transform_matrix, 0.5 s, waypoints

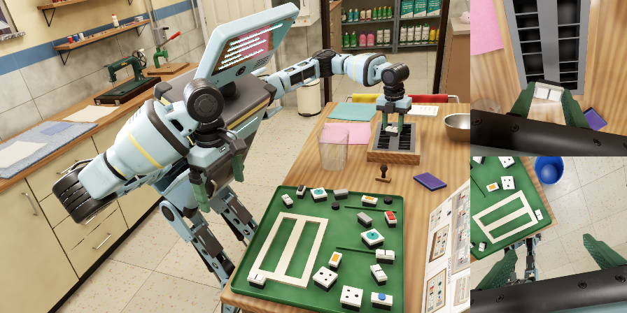R 380 -359 337, 0 0 -100, 0 -100 0, 110. L 508 476 119, 1 1 -100, 100 -9 1, 44. Base. Camera 828 -805 757, -58 66 -48, 79 59 -16
right matrix: 1.000 -0.001 -0.001 0.380 -0.001 -1.000 -0.001 -0.359 -0.001 0.001 -1.000 0.337; gripper: 0.110
left matrix: 0.093 0.996 0.008 0.508 0.996 -0.093 0.007 0.476 0.007 0.008 -1.000 0.119; gripper: 0.044
base: 0.000 0.000 0.000

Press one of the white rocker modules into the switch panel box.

left matrix: -0.164 0.986 0.011 0.514 0.986 0.164 0.012 0.640 0.010 0.013 -1.000 0.104; gripper: 0.034
